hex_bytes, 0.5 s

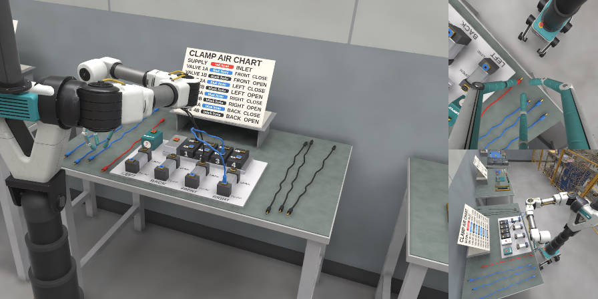R -439 827 1488, 0 100 -1, -100 0 5, 31, tips 0 -22 199, 19 11 199, -19 11 199. Base. Camera 1803, 2 48 87, 100 -5 0

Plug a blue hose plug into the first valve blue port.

4A9AB49C08057FF92ED2C8007FC80680980B8077E780A806800800800
